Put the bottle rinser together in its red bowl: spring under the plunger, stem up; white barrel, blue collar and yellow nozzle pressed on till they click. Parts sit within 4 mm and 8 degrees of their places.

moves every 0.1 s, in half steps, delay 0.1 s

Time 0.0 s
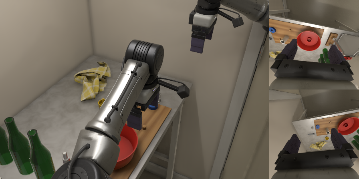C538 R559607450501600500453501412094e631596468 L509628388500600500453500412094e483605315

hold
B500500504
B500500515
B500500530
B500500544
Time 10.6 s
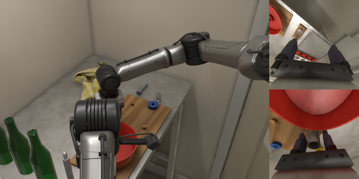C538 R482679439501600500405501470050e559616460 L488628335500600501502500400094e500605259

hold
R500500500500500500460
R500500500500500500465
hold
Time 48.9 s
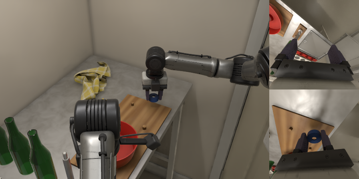C538 R523677467499600501600501504040e604636453 L488628335500600500502500400094e500605259

R487484482
R472464461
R456452440e464472526
R449450428e453450540
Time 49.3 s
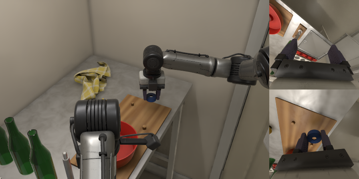C538 R518670459499600501600501504040e599633455 L488628335500600500502500400094e500605259

R446450425e442446539
R444450419e432444534
R443452415e424458522
R443456415e417470511
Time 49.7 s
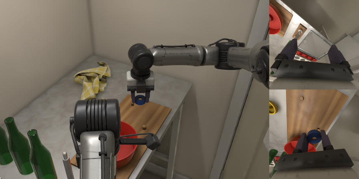C538 R506660442499600502600500504040e585622463 L488627335500600500502500400094e500605259

R443458415e413494493
R440456417e408502484
R437460414e402498478
R437466417e403492475
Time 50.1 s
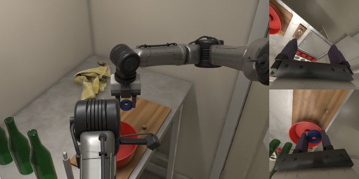C538 R493651424500600501600500504040e564621460 L488628335500600500502500400094e500605259

R442476420e411488473
R453486430e427486476
R471500454e456488485
R487512479e483494496
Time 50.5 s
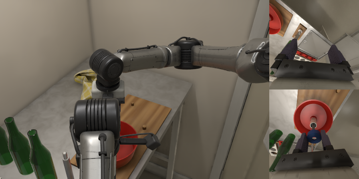C538 R483647409500600501600500504040e549619455 L488627335500600500502500400094e500605259

R498514494e498492504
R500508500e502490506
hold
R501502502
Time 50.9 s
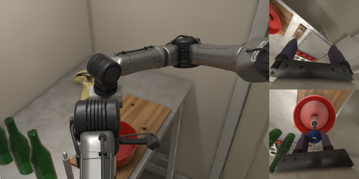C538 R483649409499600501600501504040e548617455 L488627335500600501502501400094e500605259

hold
hold
R500508500
R501518502
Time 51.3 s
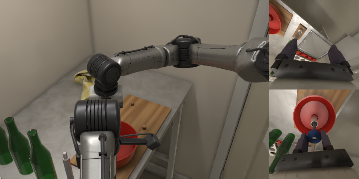C538 R483650409499600501600501504040e549617455 L488627335500600501502501400094e500605259

R501522502
R500520500
R500514500
R500508500
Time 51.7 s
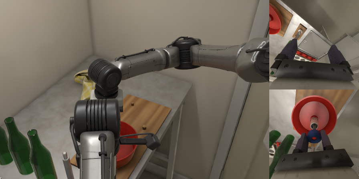C538 R483654409499600501600501504040e549619455 L488628335500600500502500400094e500605259

R500504500
hold
hold
hold
R500506500
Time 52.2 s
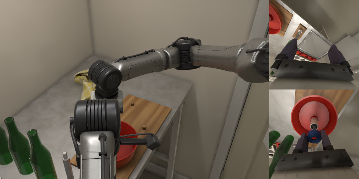C538 R483655409499600501600501504040e550619455 L488628335500600501502500400094e500605259

R500512500
R500522500
R500530500
R503536500
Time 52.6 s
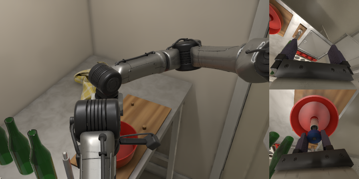C538 R483659409499600501600501504040e550620455 L488628335500600501502500400094e500605259

R501536502
R500532503
R500528500
R500524500
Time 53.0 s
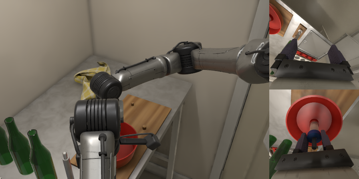C538 R483667409499600501600500504040e551623454 L488627335500600501502500400094e500605259

R500520500
R500514500
R500510500
R500510500
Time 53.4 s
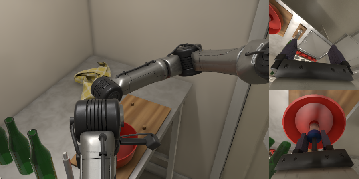C538 R483670409499600501600501504040e552624454 L488628335500600500502500400094e500605259

R500510500
R500510500
hold
R502504499
R502498499
R500494500
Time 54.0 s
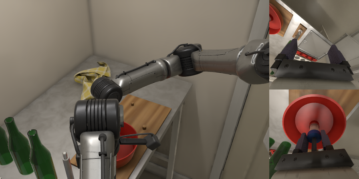C538 R483670409499600501600501504040e552624454 L488628335500600501502500400094e500606259

R500490500
R498490501
hold
hold
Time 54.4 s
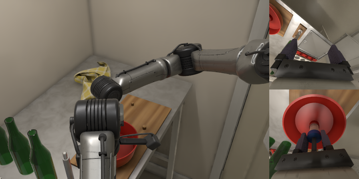C538 R483669409499600501600501504040e551623454 L488627335500600500502500400094e500605259

hold
R500502500
R500506500
hold
R500502500500500500517
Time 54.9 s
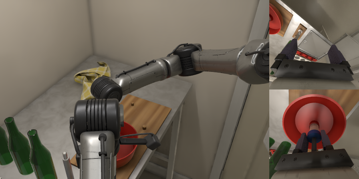C538 R483670409499600501600501504040e552624454 L488628335500600500502500400094e500605259

hold
hold
hold
hold
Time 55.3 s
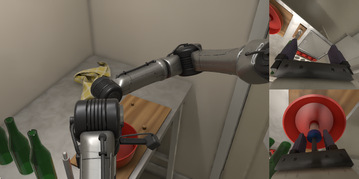C538 R483670409499600501600501504057e552624454 L488627335500600501502500400094e500605259

hold
R500496500
R500476500
R501454502
R501432502
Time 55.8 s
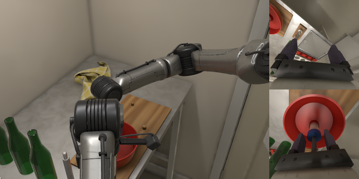C538 R483667409499600501600501504057e551623454 L488628335500600500502500400094e500605259

R499424508500500500505
R491450539500498500500
R485484568500494500500
R482508587500488500500
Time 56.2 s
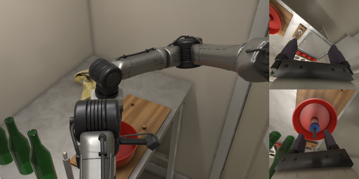C538 R482654415499600501600501505060e552616458 L488628335500600501502501400094e500605259

R481518595500486500500
R480524596500486500500
R481526595500484500500
R481528595500482500500
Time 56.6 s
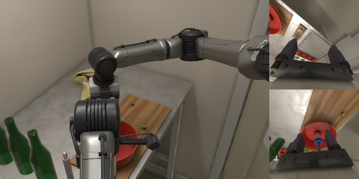C538 R478658435499600501599501516062e556612461 L488628335500600501502501400094e500605259

R483530597501484502500
R484534595501486502500
R484538592501488502500
R485540581
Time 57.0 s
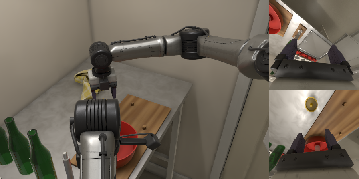C538 R474665456499600500596501527062e555612461 L488628335500600501502501400094e500605259

R485540565502496499500
R489536536
R493526511
R499516498501500502500
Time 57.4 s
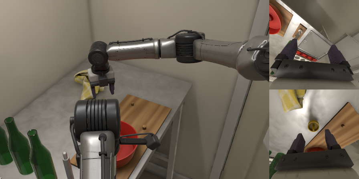C538 R471672467500600500595500530062e552615458 L488627335500600500502500400094e500605259

R500510500
hold
hold
hold
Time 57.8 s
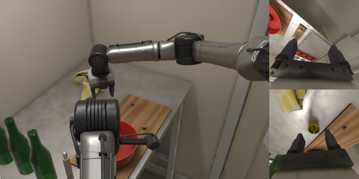C538 R471674467499600501595501530062e552615458 L488628335500600500502500400094e500605259

R498514501
R498528501
R498540501
R497546500
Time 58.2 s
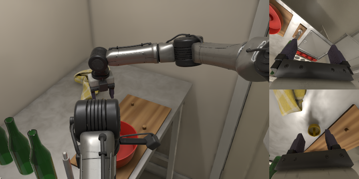C538 R471679468499600501595501530062e551618456 L488628335500600500502500400094e500605259

R499544498
R502536499
R501526502
R500516500
